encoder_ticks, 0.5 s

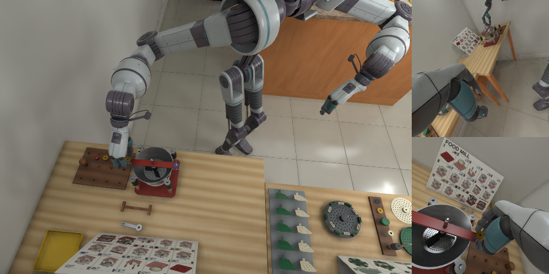R joints -46 21 80 118 56 -70 14, 41 -811 189, 0 1 -100, 57 -82 0, 18, tips 20 39 153, 34 77 154, 9 77 154. L joints 76 52 -75 133 85 -60 -15, 414 24 227, -2 -2 -100, 2 100 -2, 23, tips 21 -28 153, 22 -88 154, 9 -54 93. Torso joints 546. Base. Camera 552 -855 1113, -36 34 -87, 64 77 3
1527,2291,2964,3389,2687,1249,2207,18,20,39,153,34,77,154,9,77,154,2917,2637,1194,3560,3015,1369,1879,23,21,-28,153,22,-88,154,9,-54,93,546,0,0,2048

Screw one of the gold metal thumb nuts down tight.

1635,2341,2889,3454,2319,914,2789,3,23,50,150,33,70,153,9,70,152,2918,2637,1195,3561,3015,1368,1880,23,21,-28,153,22,-89,154,9,-54,93,545,0,0,2048
